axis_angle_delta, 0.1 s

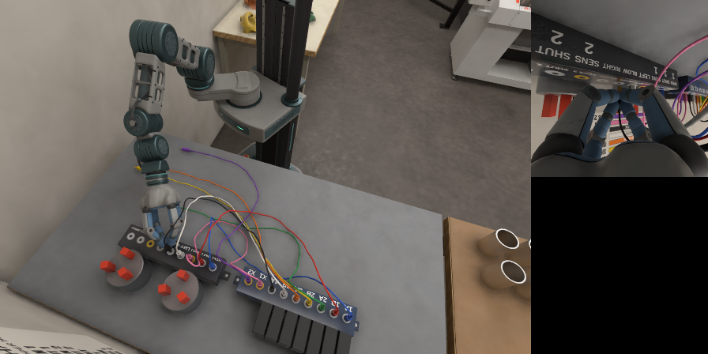R 654 286 88, 48 66 -58, -35 75 56, 8, tips 0 -12 158, 13 0 158, 0 14 159, -14 0 158. Base. Camera 672 662 806, -42 -36 -83, -67 74 2

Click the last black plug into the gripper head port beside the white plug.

position: 0.0 0.0 0.0; gripper: 0.0; thumb: 0.0 0.0 0.0; index: 0.0 0.0 0.0; middle: 0.0 -2.5 -1.5; ring: 2.4 0.0 -1.4
base: 0.0 0.0 0.0
